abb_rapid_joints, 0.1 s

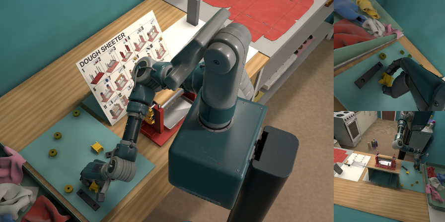R joints 59 19 -115 104 8 -80 113, 427 47 30, 9 0 -100, 100 -1 9, 39, tips 15 19 124, 24 74 125, 6 73 125, -10 40 66, -21 39 60. Torso joints 843. Base. Camera -39 460 1220, 25 -55 -80, -91 -41 0
MoveAbsJ [59.3,18.7,-114.8,103.6,8.2,-79.9,112.7], vmax, fine, tool0;
g_MoveTo 38.9;
Set_thumb [15.3,19.5,124.2];
Set_index [23.7,73.7,125.1];
Set_middle [6.3,73.0,125.2];
Set_ring [-9.8,40.3,66.2];
Set_little [-21.3,39.3,59.6];
Set_torso [843.0];
Set_base [0.0,0.0,0.0];

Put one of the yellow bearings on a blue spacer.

g_MoveTo 31.6;
Set_thumb [15.3,22.9,124.2];
Set_index [23.7,69.8,125.1];
Set_middle [6.3,68.0,125.2];
Set_little [-21.1,39.4,59.7];
Set_base [0.0,-0.2,0.0];
